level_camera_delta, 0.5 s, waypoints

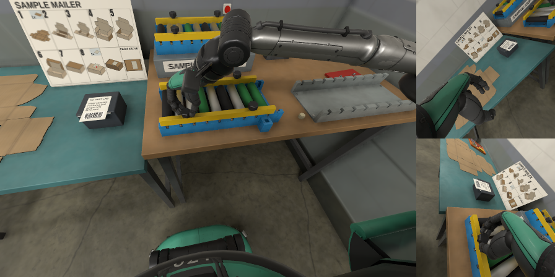R -53 296 301, 0 100 0, -87 0 49, 20, tips 12 28 124, 25 63 125, 6 65 125, -10 43 56, -22 42 51. L -585 177 21, 0 100 1, -2 1 -100, 46, tips 15 -16 124, 24 -78 126, 7 -77 125, -10 -40 66, -22 -39 59. Base. Head -10 45. Camera 1240, 2 82 58, 100 -3 0

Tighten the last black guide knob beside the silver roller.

R500498501500511500485t510533487i497485494m499484493r500499501l500500500 L500500500500500500499t500499500i500500500m500500500r500500500l500500499 E499500
